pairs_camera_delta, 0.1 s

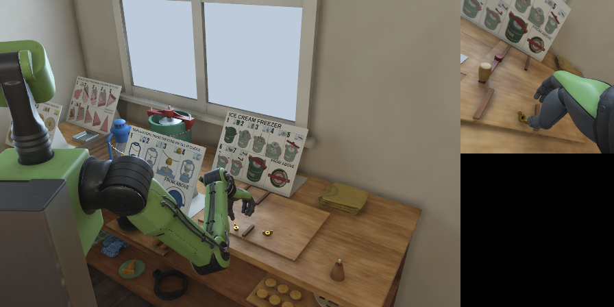R 31 222 1402, 3 89 45, 76 -31 57, 41, tips 15 19 124, 21 75 125, 4 75 126, -13 75 122. Base. Camera 918, -2 -89 -46

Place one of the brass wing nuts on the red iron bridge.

position x=-11 y=+7 z=+1 rotation rx=+0.4 ry=-1.0 rz=+0.4 grip=+1 thumb thumb_x=+0 thumb_y=-1 thumb_z=+0 index index_x=+0 index_y=+0 index_z=+0 middle middle_x=+0 middle_y=+0 middle_z=+0 ring ring_x=+0 ring_y=+0 ring_z=+0 | base forward=+0 left=+0 turn_left=+0.0
